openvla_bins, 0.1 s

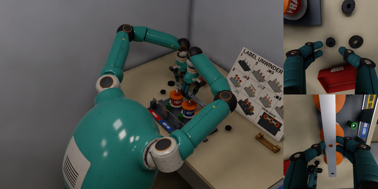R 242 2 1767, 2 78 63, -84 35 -42, 17, tips 0 -18 144, 12 16 146, -12 16 146. L 214 -69 1982, 1 78 62, -54 -52 66, 36, tips 0 27 145, 12 -26 147, -12 -26 147. Base. Camera 2104, -2 -78 -63

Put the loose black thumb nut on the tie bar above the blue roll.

128 128 128 128 128 128 4 128 128 128 128 128 128 128 128 128 128 128 128 128 128 128 75 128 128 128 128 128 128 128 128 128 128 128 128
